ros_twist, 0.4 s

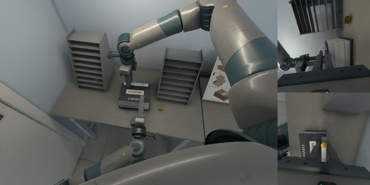R 589 -120 120, 0 0 -100, 85 -53 0, 35. L 464 -157 110, 92 -40 1, 1 -1 -100, 10. Base. Camera 122 -23 713, 53 -18 -83, -31 -95 0

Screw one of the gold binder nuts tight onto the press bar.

right_twist: {linear: {x: 0.000, y: 0.000, z: 0.000}, angular: {x: 0.00, y: 0.00, z: 0.00}}
right_gripper: {position: 0.030}
left_twist: {linear: {x: 0.000, y: 0.000, z: 0.000}, angular: {x: 0.00, y: 0.00, z: 0.00}}
left_gripper: {position: 0.011}
cmd_vel: {linear: {x: 0.000, y: 0.000}, angular: {z: 0.000}}
